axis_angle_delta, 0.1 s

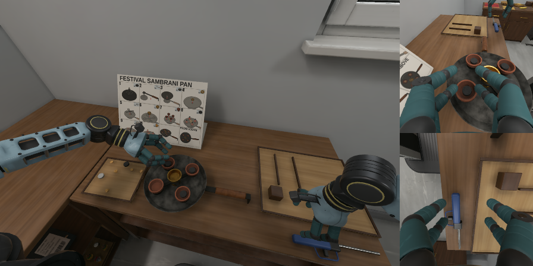R 334 -246 105, 0 0 -100, 100 4 0, 66, tips 19 -41 132, 19 41 131, -19 41 131, -19 -41 131. L 442 211 135, 13 -85 -51, -99 -15 0, 28, tips 19 22 131, 19 -22 132, -19 -23 131, -19 23 131. Base. Head 12 45. Camera 133 17 584, 69 15 -71, 21 -98 0

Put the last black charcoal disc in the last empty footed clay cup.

right position: 0.0 0.0 0.0; gripper: 6.6; thumb: 0.0 0.0 0.0; index: 0.0 0.0 0.0; middle: 0.0 0.1 0.0; ring: 0.0 -0.1 0.0
left position: 0.1 3.2 0.4; rotation: 0.05 0.02 1.00 9.5; thumb: 0.0 0.0 0.0; index: 0.0 0.0 0.0; middle: 0.0 0.0 0.0; ring: 0.0 0.0 0.0
base: 0.0 0.0 0.0
